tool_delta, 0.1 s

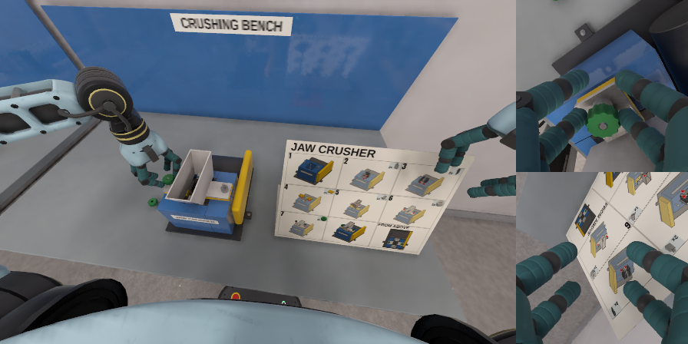R 355 235 174, 1 100 0, -42 0 91, 36, tips 19 -26 131, 19 26 131, -19 26 131, -19 -26 131. L -251 368 273, 0 100 0, 67 0 74, 19, tips 19 18 131, 19 -18 131, -19 -20 132, -19 22 132. Camera 549, 0 80 61, 100 0 0

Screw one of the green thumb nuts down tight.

R500500500500500500501t500500501i500500500m500500500r500501500 L499502501500500513501t500500500i500500501m500506498r500492498
